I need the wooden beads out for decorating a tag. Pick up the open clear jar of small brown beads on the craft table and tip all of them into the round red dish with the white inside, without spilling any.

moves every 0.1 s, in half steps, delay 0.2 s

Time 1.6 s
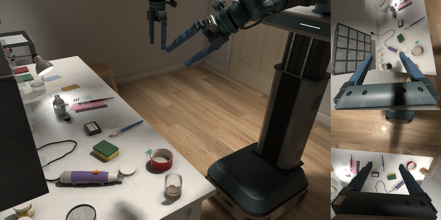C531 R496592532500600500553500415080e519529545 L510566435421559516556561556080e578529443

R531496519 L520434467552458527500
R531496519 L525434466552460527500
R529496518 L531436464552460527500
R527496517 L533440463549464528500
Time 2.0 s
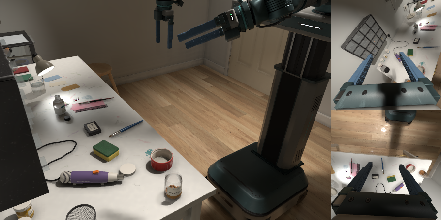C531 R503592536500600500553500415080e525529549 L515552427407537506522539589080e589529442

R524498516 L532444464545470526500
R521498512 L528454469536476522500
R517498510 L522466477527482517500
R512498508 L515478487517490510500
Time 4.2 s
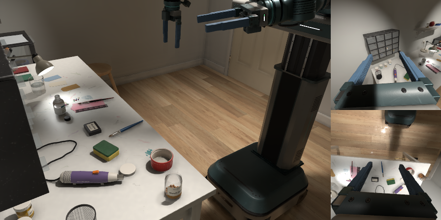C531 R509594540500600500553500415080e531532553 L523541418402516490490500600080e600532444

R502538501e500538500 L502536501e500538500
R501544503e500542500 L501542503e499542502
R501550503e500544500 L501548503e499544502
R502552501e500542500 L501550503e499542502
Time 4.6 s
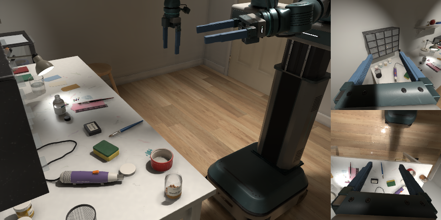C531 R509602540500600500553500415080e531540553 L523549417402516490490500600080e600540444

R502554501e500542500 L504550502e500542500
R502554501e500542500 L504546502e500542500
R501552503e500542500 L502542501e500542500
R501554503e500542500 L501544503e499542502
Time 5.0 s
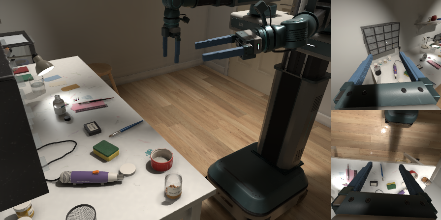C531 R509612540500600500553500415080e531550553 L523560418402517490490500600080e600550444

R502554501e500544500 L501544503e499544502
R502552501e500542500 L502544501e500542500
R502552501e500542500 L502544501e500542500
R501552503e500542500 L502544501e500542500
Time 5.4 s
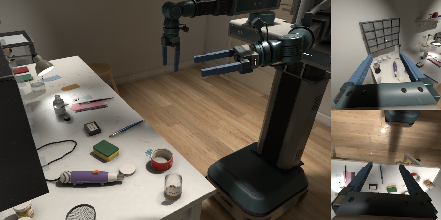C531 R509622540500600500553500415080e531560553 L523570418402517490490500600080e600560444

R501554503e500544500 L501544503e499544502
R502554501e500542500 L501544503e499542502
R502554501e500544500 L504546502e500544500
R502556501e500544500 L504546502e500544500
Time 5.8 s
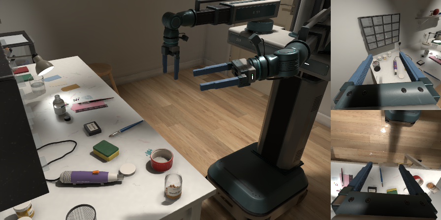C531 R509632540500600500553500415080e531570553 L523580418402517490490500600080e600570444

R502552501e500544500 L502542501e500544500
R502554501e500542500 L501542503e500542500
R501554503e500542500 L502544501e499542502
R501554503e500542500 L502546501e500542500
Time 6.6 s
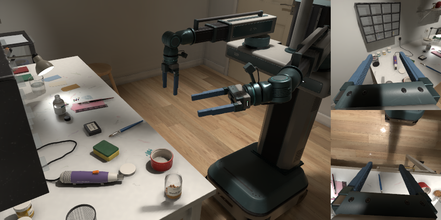C531 R509652540500600500553500415080e531590553 L523600417402517490490500600080e600590444

R502552501e500542500 L502544501e500542500
R500554500e500542500 L502546501e500542500
R500552500e500542500 L502544501e500542500
R501552503e500544500 L502544501e500544500
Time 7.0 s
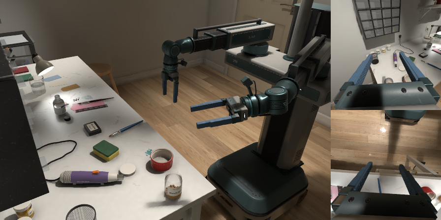C531 R510662540500600500553500415080e531600553 L523610418402517490490500600080e600600444

R501552503e500544500 L502544501e500544500
R502554501e500544500 L501546503e499544502
R502554501e500542500 L501544503e499542502
R502554501e500544500 L502546501e500544500
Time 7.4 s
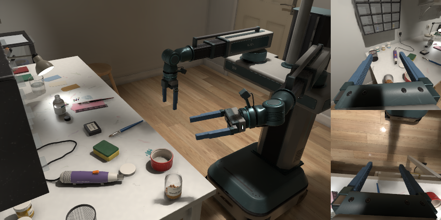C531 R509672540500600500553500415080e531610553 L523620417402517490490500600080e600610444

R502552501e500542500 L502544501e500542500
R502552501e500544500 L502542501e500544500
R500546500e500542500 L502538501e499542502
R499540502e500542500 L502532501e502542501
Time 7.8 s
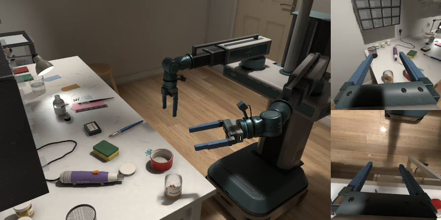C531 R510682540500600500553500415080e531620553 L523630418402517490490500600080e600620444

R501530503e500534500 L501526503e499534502
R502518501e500522500 L501518503e499522502
R502510501e500514500 L502510501e500514500
R502504501 L502504501e500508500
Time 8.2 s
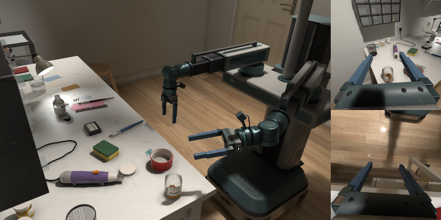C531 R509690540500600500553500415080e531628553 L523637418402515490490500600080e600628444

hold
hold
R500498500
R500506500e500508500 L502506501e499508502
R502520501e500522500 L502520501e500522500
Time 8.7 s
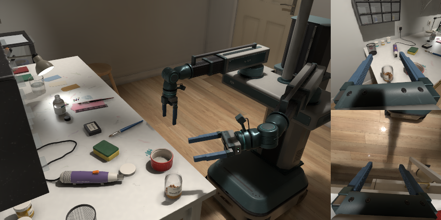C531 R509692540500600500553500415080e531629553 L523639418402515490490500600080e600629444

R501536503e500536500 L502534501e499536502
R501548503e500544500 L501546503e497544501
R500556500e500544500 L501554503e497544501
R502554501e500544500 L502550501e498544499
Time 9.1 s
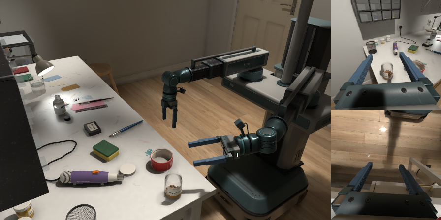C531 R509699540500600500553500415080e531636553 L523646418402516490490500600080e600636444

R502554501e500542500 L502548501e498542499
R502554501e500542500 L502546501e500542500
R500554500e500542500 L500544500e500542500
R500548500e500542500 L500538500e500542500
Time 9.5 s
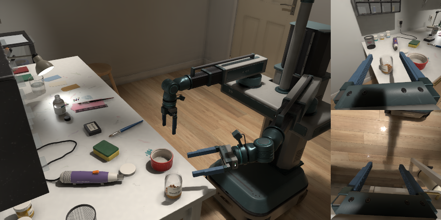C531 R510709540500600500553500415080e531646553 L523657418402517490490500600080e600646444

R501534503e500536500 L501526503e501536503
hold
hold
L500496500
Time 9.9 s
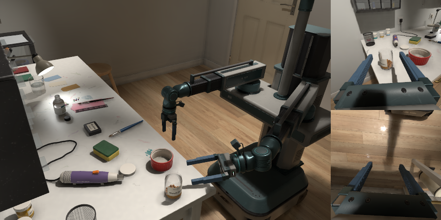C531 R509716540500600500553500415080e531653553 L523664418402515490490500600080e600653444

R500498500 L488508497500500496500
L475520497501500489500
L462532495501500483500
R502496501 L454538494501500479500
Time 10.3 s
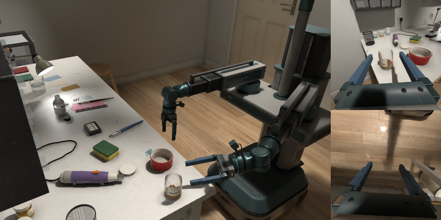C531 R509716540500600500553500415080e531653553 L520666417402519490490500600080e597653443

L452542495501500479500
L455540496503500479500
L461532497501500483500
L470524497500500487500
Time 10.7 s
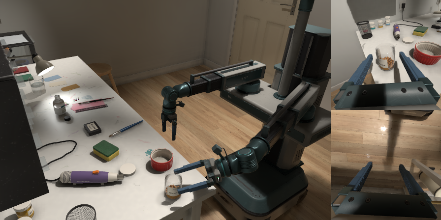C531 R509716540500600500553500415080e531653553 L510675416406534491490500600080e585653440

L479518499501500489500
L486512502501500494500
L495504502
hold
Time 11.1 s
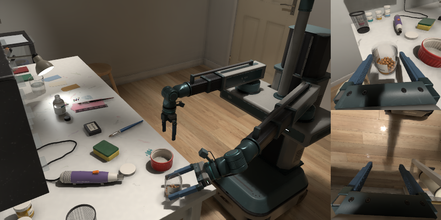C531 R509716540500600500553500415080e531653553 L504680415410542491490500600080e578653439

L500498500500500500469
hold
L502496501
hold
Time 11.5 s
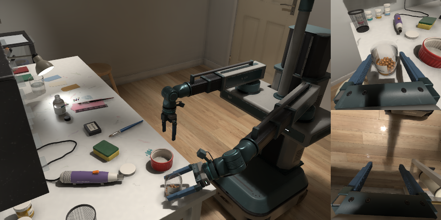C531 R509716540500600500553500415080e531653553 L504680415410542491490500600080e578653439

L502496501
hold
hold
hold
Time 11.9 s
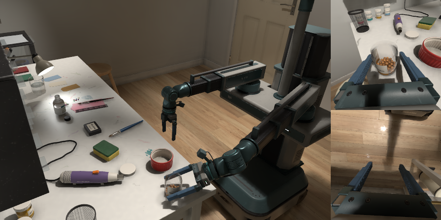C531 R509716540500600500553500415080e531653553 L504680415410542491490500600071e578653439

hold
hold
L502494501
L502482501499500506490
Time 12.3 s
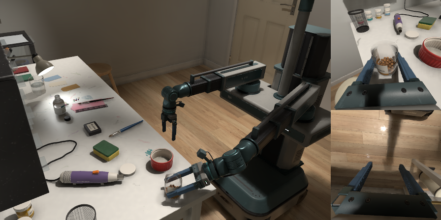C531 R509716540500600500553500415080e531653553 L504680415410542491490500600056e578653439

L504468502498500514500
L508452502499500521500
L509440500498500528500
L508434502497500530500
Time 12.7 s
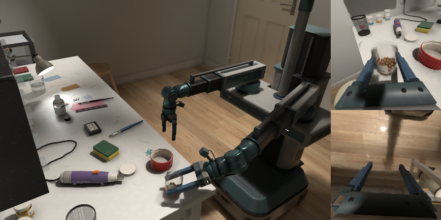C531 R509716540500600500553500415080e531653553 L505674415406533491490500600056e581653439

L507436503497500530500
L508442502497500525500
L508454502498500519500
L505472503499500511500
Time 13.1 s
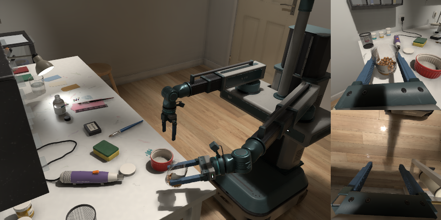C531 R509716540500600500553500415080e531653553 L506662415401513490490500600056e585653440

L502486501
hold
L502496501
hold
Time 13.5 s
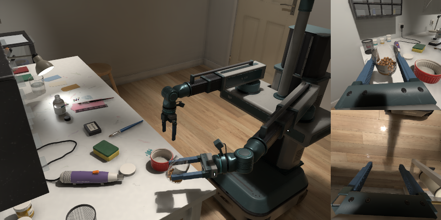C531 R509716540500600500553500415080e531653553 L507659415401508490490500600056e586653440

L500496504498500499500
L489498515489500499500
L477498529479502497500
L463502545468504493500
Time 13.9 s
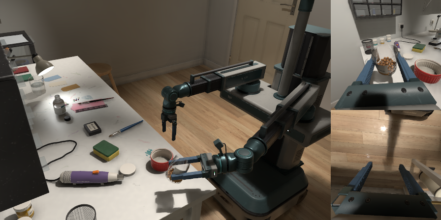C531 R510716540500600500553500415080e531653553 L506659417401509490490503599056e585653441

L455506554458504491500
L454508555452506490500
L457510553450506489500
L464510543448506488500
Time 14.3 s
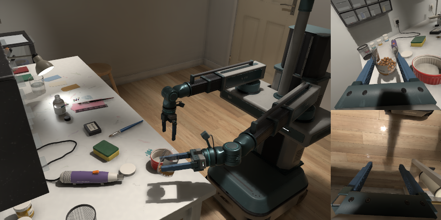C531 R509716540500600500553500415080e531653553 L496661427401512490495533594056e577653450

L469510536448508488500
L477508529448510488500
L485506522449508491500
L493502514457508493500
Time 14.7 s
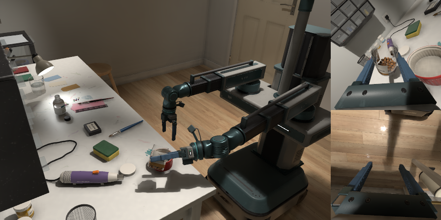C531 R509716540500600500553500415080e531653553 L489664435402516490504568573056e570653457

L498498508469506496500
L501496503483504499500
hold
hold
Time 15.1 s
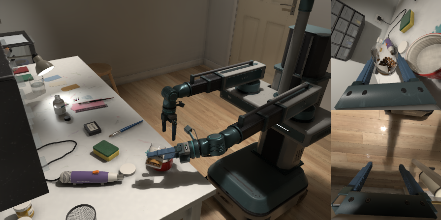C531 R509716540500600500553500415080e531653553 L488664437402517491509583554056e569653458

hold
hold
hold
L501496498
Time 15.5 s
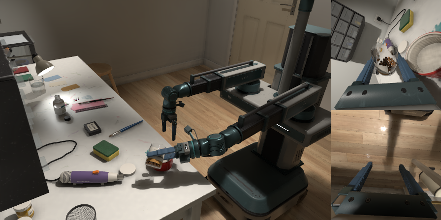C531 R509716540500600500553500415080e531653553 L488664437402517491510583554056e569653458

hold
L502496501
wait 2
L502496501487502498500
L504496502474504499500
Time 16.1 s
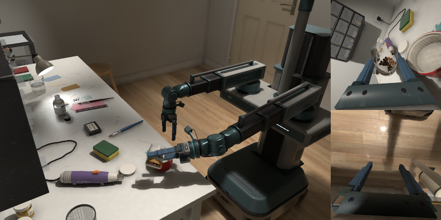C531 R509716540500600500553500415080e531653553 L488664437402517491509583554056e569653458

L503494504464506496500
L503494504459506498500
L503494504457506497500
L504494506460506496500
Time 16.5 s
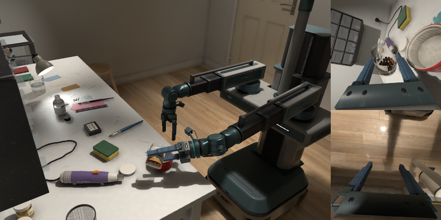C531 R509716540500600500553500415080e531653553 L488664437402517490513593535056e570653459

L503494508463506498500
L501494507466506497500
L502496505469506496500
L502496505470504497500
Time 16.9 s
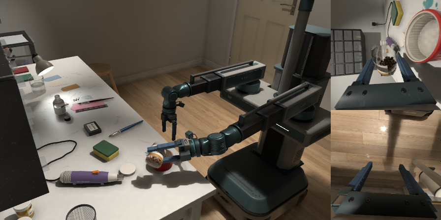C531 R509716540500600500553500415080e531653553 L489664438402516490516599505056e570653460

L501496507472504498500
L500498509475504497500
L500498509475504497500
L502498510475504497500
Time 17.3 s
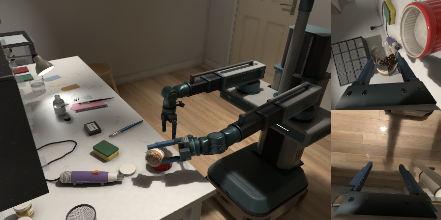C531 R509716540500600500553500415080e531653553 L489664439402516490518597483056e570653461

L502500510476504495500
L500500509476504495500
L500500509476506495500
L502500510476506495500
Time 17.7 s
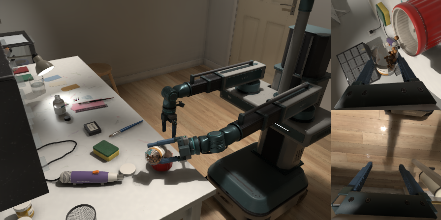C531 R509716540500600500553500415080e531653553 L489664441402517490520591464056e570653463

L502500510476504495500
L502498510475504497500
L502496510475504497500
L502494510476504500500
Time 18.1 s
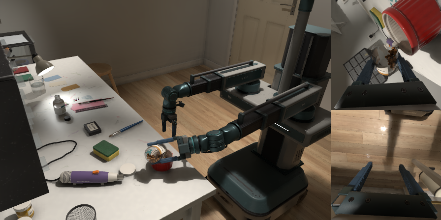C531 R509716540500600500553500415080e531653553 L489665443402518490521582447056e570653464

L504490511476504500500
L504488511475504501500
L504484511474504503500
L504482511473504505500
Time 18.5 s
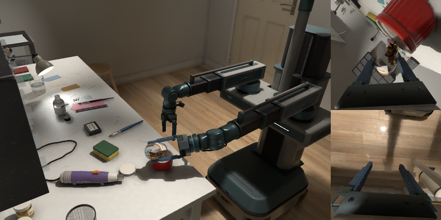C531 R509716540500600500553500415080e531653553 L489664445402517490519570431056e571653466

L506480512471504504500
L506478512469504505500
L505480513467504504500
L505484513465504503500
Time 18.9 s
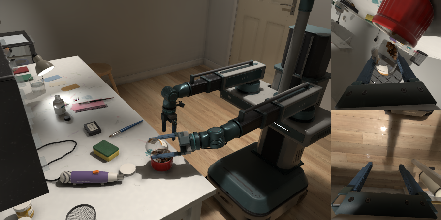C531 R509716540500600500553500415080e531653553 L490661447401512490515554417056e572653469

L503486512464504501500
L504488511464502501500
L505490509464502501500
L506490510464502501500
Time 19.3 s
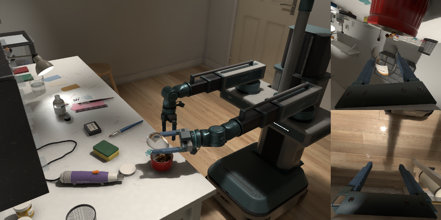C531 R509716540500600500553500415080e531653553 L490658450401508490512530405056e573653471

L504488511464502501500
L502488510464502501500
L501490507470502499500
L500494504478502500500
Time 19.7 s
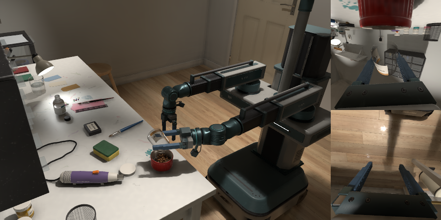C531 R509716540500600500553500415080e531653553 L491657452401505490511504401056e574653473

L501494503489500499500
L502496501
L502496501500500500500
hold
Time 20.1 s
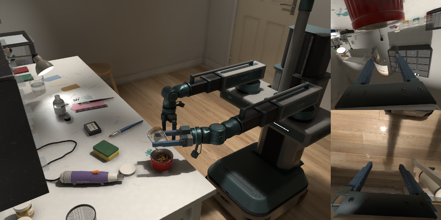C531 R509716540500600500553500415080e531653553 L491656453401504490510490401056e574653473

hold
L501498498513500500500
L503502495530498501500
L500506491547498500500
L497510488560496500500
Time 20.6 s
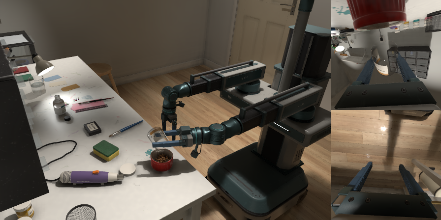C531 R509716540500600500553500415080e531653553 L491656452401505490510497401056e574653473

L496514480569494500500
L495516478572494497500
L494524475573492495500
L495528473574490493500
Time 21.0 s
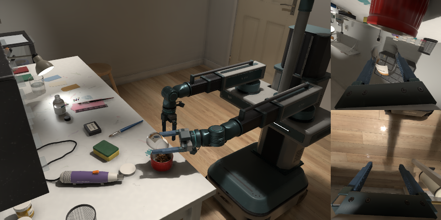C531 R509716540500600500553500415080e531653553 L490660448401510490514549414056e572653469

L497516474574490498500
L499504473573488504500
L502496477574488507500
L502492481575486509500
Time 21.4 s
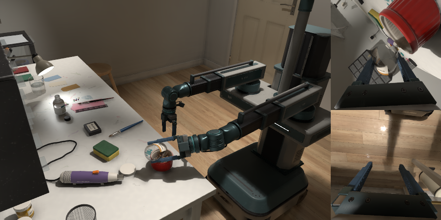C531 R509716540500600500553500415080e531653553 L489664442402517490520587454056e570653463

L501492483574486508500
L502494486574488508500
L502496487574488508500
L501496489574488507500
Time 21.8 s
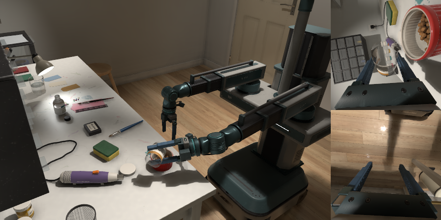C531 R509716540500600500553500415080e531653553 L489664438402517490515598511056e570653460

L504496491576488507500
L508492488575488509500
L516488481573488510500
L525486470572488512500
